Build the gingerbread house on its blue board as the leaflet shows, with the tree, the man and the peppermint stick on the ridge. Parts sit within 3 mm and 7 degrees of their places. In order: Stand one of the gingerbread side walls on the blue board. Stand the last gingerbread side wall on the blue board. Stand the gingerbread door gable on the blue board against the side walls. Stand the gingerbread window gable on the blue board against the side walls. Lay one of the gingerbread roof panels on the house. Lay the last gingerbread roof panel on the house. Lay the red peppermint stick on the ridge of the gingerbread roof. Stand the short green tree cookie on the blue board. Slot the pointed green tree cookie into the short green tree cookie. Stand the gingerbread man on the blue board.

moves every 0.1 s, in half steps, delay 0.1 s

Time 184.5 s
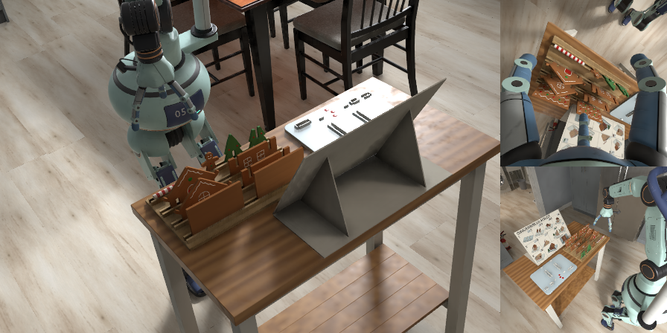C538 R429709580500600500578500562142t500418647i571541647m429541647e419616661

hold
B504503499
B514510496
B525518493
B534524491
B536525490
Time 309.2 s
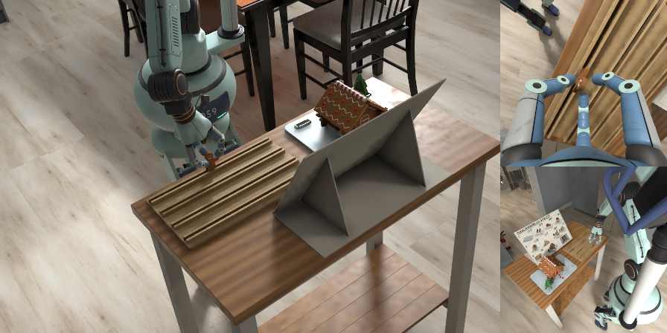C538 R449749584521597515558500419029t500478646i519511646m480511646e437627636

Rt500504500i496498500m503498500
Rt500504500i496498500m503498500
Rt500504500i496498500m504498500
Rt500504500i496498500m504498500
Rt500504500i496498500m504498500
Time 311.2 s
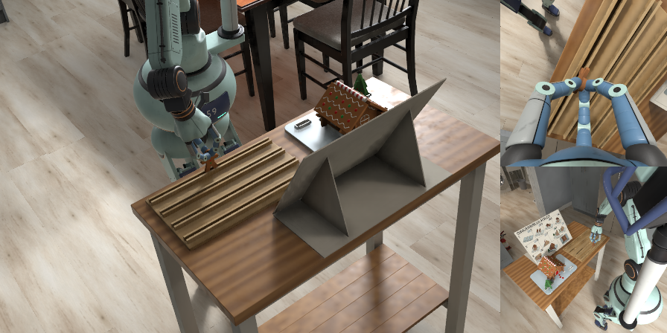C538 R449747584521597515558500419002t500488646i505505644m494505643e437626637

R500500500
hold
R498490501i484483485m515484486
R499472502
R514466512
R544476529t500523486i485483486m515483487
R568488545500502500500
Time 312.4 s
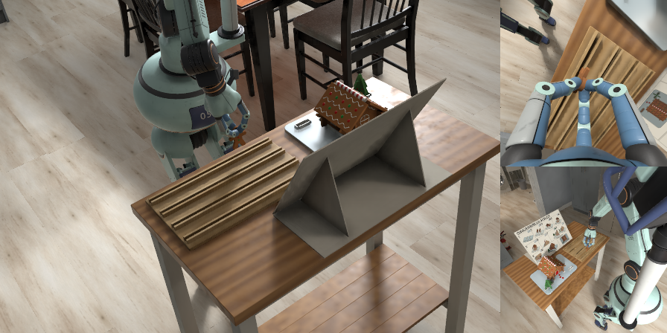C538 R471740599521597514558500418002t500488646i505505644m494505644e445618651

R583502553t500524485i487482487m513483488
R584502556
R589502559
R588500557502502499500
R583498555t500524484i488482487m512483488
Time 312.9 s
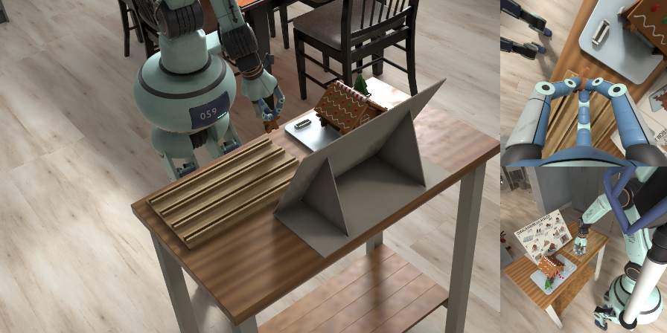C538 R494741615521597515557500418002t500488646i505505644m494504644e452617657

R574498547
R559506537
R536522523m511483488
R517524509
R505512503i489482488m510482489
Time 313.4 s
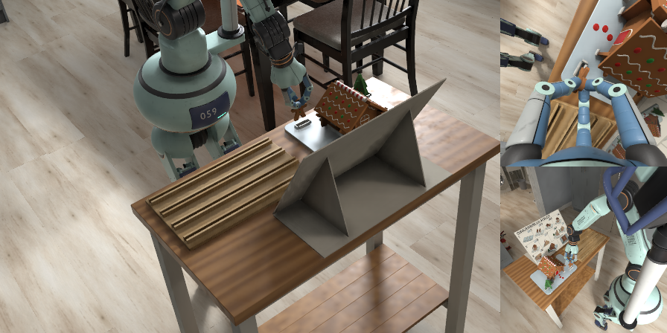C538 R511743626520597515556501417002t500488646i505504644m494504644e459618660

R500502500
hold
hold
R500508500498500501500t500525483i490481488m509482489
R502514499
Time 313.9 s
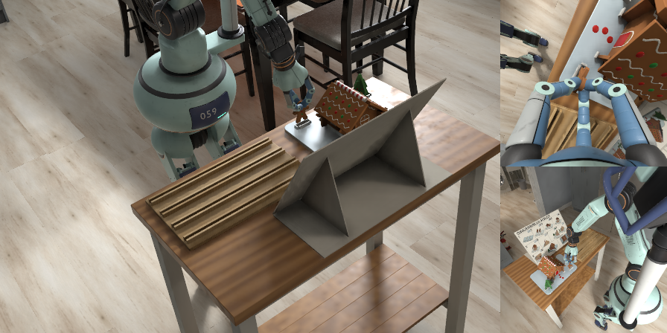C538 R512744627521597515556501417002t500487646i505504644m494504644e459619659

R502516501
R502516499
R500514500i491481489m508482490
R500510500
R500506500
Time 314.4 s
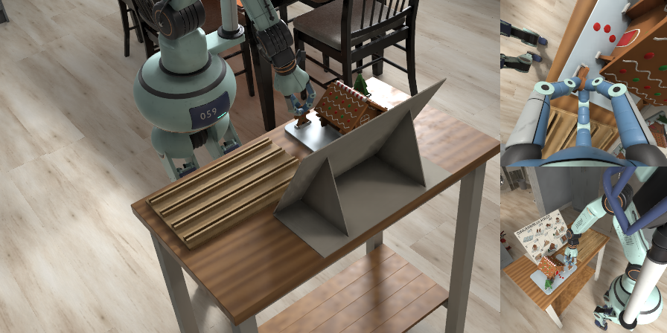C538 R512748627521597515556501417002t500487646i505504644m494504644e461620657

R500504500
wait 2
Rt500514493i494493496m506493496
Rt500500501i499500500m501500500
R502502499t500498500i502501500m498501500
Rt500496500i504501500m496501500
Rt500497499
Rm497501500
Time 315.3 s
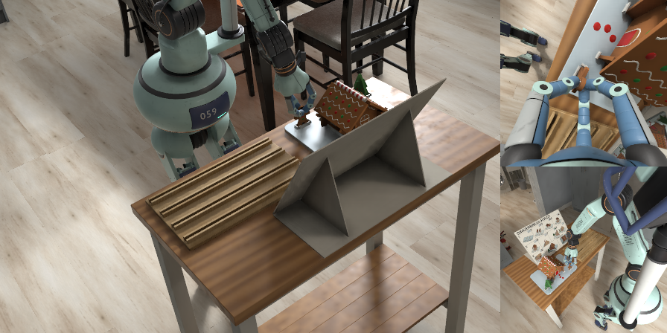C538 R513749627521597515556501417008t500484646i507506644m492505644e462620657

R498498501t500495500i507504501m494503501
R498482501t500483501i518510502m483510502
R500464500i519511502m482511502
R498444501498498501500t500489500m486508501
R494430500497496503500i508504500
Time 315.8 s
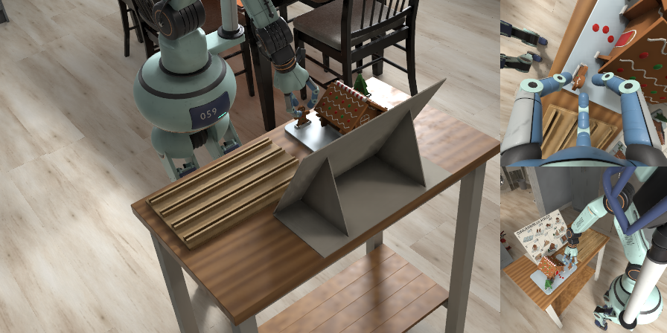C538 R512744627521597514556500417045t500467647i525515646m475515646e458617661

R487426504495488506500
R479430508493478511500m498501500
R472444511491474513500
R468452512489472514500
R470462511488472514500
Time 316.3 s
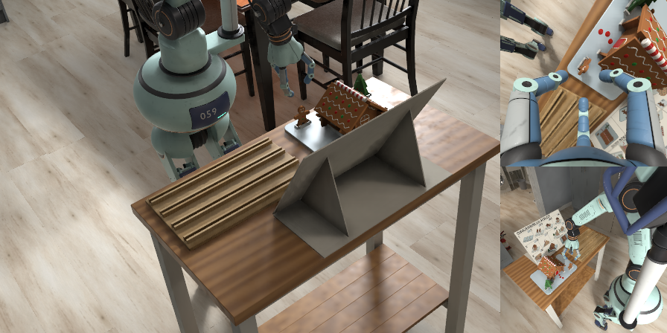C538 R508727628513599511567499426055t500465646i531518646m470517646e451612670

R472466511487472512500
R473470508487472512500
R477474507488476510500
R487484504493486506500
hold
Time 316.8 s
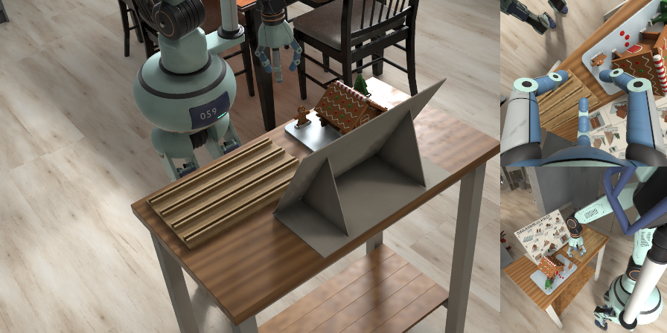C538 R500718630501600501584499445055t500465646i531518646m469518646e443609678

hold
hold
hold
hold
hold
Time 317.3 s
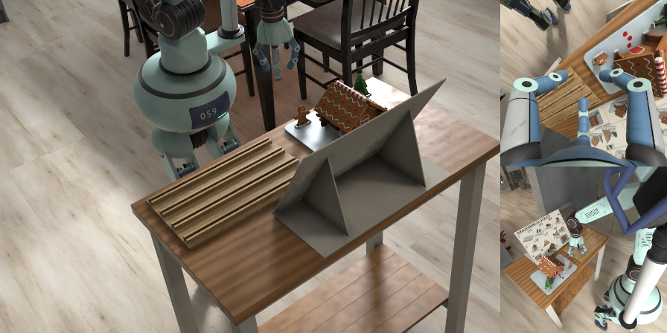C538 R499717630500600500585500447055t500465646i531518646m469518646e443608678

hold
hold
hold
hold
hold
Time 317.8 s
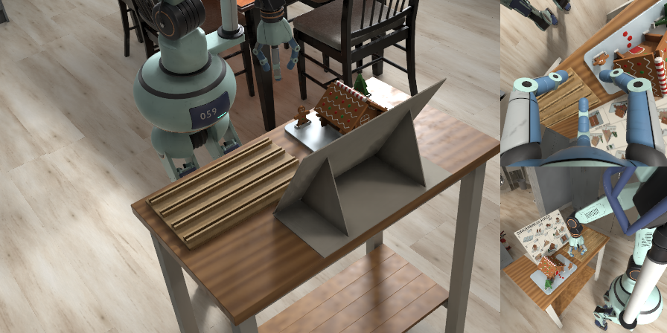C538 R499717630500600500585500447055t500465646i531518646m469518646e443608678

done
